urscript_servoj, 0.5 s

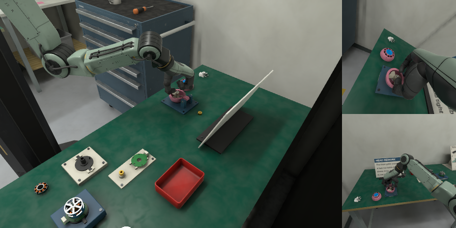R joints 3 17 94 24 -82 -40, 647 67 53, 0 0 -100, 77 64 0, 10, tips 22 35 128, 23 76 130, 8 52 90, -13 48 79. Torso joints 663. Base. Camera 711 -661 569, -9 75 -66, 99 13 1
servoj([0.0541, 0.2893, 1.6407, 0.4249, -1.4356, -0.6979])
rq_move(233)
set_thumb([0.022, 0.035, 0.128])
set_index([0.023, 0.076, 0.130])
set_middle([0.008, 0.052, 0.090])
set_ring([-0.013, 0.048, 0.079])
set_torso([0.663])
set_base([0.000, 0.000, 0.0000])

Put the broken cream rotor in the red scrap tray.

servoj([0.0541, 0.2840, 1.6112, 0.4271, -1.4034, -0.7122])
rq_move(236)
set_thumb([0.022, 0.037, 0.128])
set_index([0.023, 0.075, 0.130])
set_ring([-0.013, 0.048, 0.080])
set_base([0.000, 0.000, 0.0004])
